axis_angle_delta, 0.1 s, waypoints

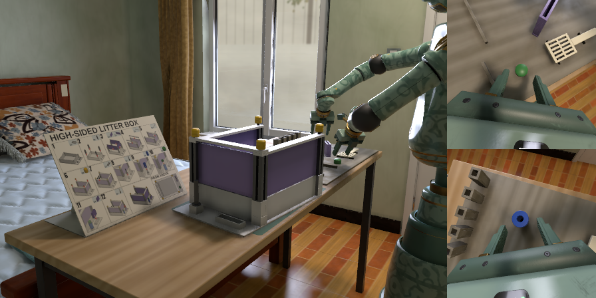R 553 -405 869, 16 -48 -87, -95 -32 0, 63. L 406 -118 846, 36 -44 -82, -78 -63 0, 51. Base. Camera 190 1636 1265, 39 -89 -23, -92 -40 0

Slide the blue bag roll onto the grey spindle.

right position: 0.6 -1.4 -3.0; rotation: 0.42 0.81 0.41 0.4; gripper: 5.6
left position: 1.3 -1.6 -2.5; rotation: -0.42 0.62 -0.67 0.4; gripper: 5.4
base: 0.0 0.0 0.0
